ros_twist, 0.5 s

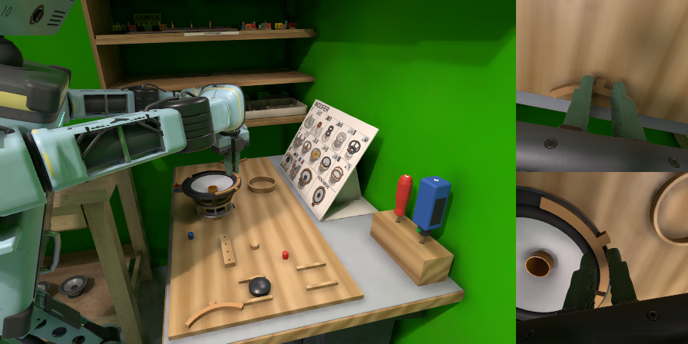R 542 107 118, 0 0 -100, 96 27 0, 15. L 657 376 52, 1 0 -100, -97 24 -1, 20. Base. Camera 237 -705 505, 40 82 -42, 89 -45 -3

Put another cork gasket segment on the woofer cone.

right_twist: {linear: {x: -0.027, y: -0.047, z: 0.080}, angular: {x: 0.00, y: 0.00, z: -0.19}}
right_gripper: {position: 0.019}
left_twist: {linear: {x: 0.000, y: -0.002, z: -0.042}, angular: {x: 0.00, y: 0.00, z: -0.02}}
left_gripper: {position: 0.020}
cmd_vel: {linear: {x: 0.000, y: 0.000}, angular: {z: 0.000}}
